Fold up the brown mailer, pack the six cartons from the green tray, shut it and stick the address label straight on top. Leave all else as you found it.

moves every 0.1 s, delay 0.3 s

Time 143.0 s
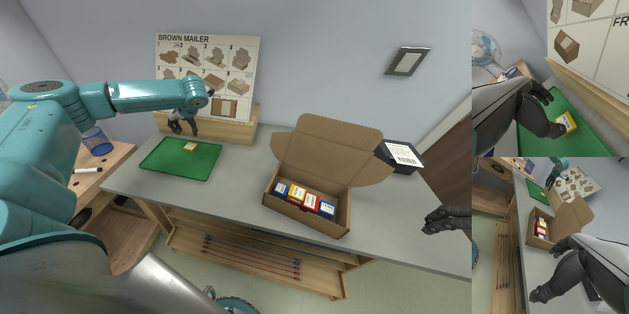C545 R598578268500600501449499586085t515497624i521597625m504597625e624544179 L451594380507598520594500466054t515488625i521419625m504418626e410540324 E529544

L500527500
L500524500e502505501
L500518500t500495500i500505500m500505500
hold
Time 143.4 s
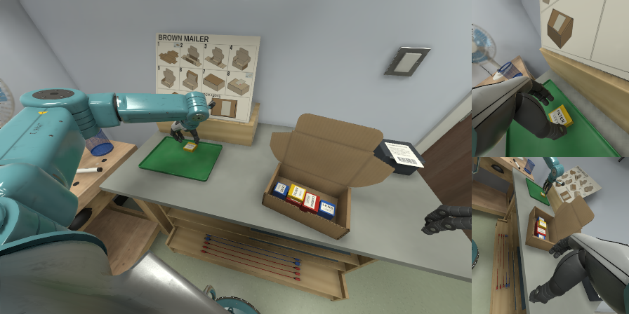C545 R598578268500600501449499586085t515497624i521597625m504597625e624544179 L451606380507598519594500465056t515489625i521417625m504417626e411545325 E529544

Lt500495500i500505500m500505500
Lt500496500i500505500m500505500
Lt500496500i500505500m500505500
Lt500496500i500505500m500506500
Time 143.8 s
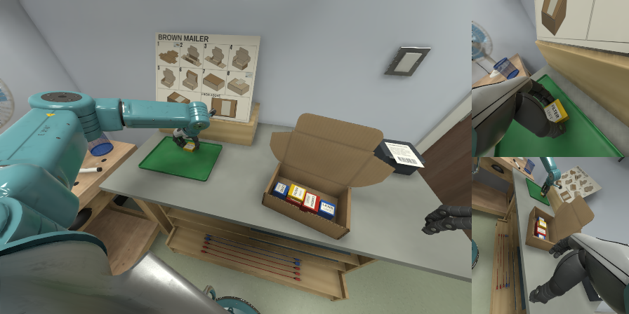C545 R598578268500600501449499586085t515497624i521597625m504597625e624544179 L451611380507598519594500465047t515485625i521422625m504422626e412546325 E529544

Lt500499500i500501500m500501500
Lt500493499i500504499m500501499
Lt501486497i500507498m500503498
Lt501483497i500509498m500505498
hold
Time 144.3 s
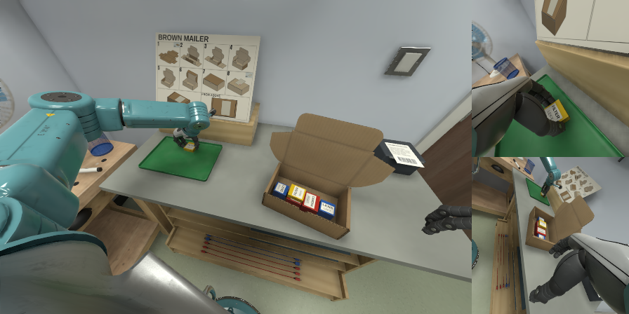C545 R598578268500600501449499586085t515497624i521597625m504597625e624544179 L451610380507598519594500465042t515484625i521426626m504426626e412546325 E529544

Lt501484497i499511498m500507499
hold
hold
L500482500
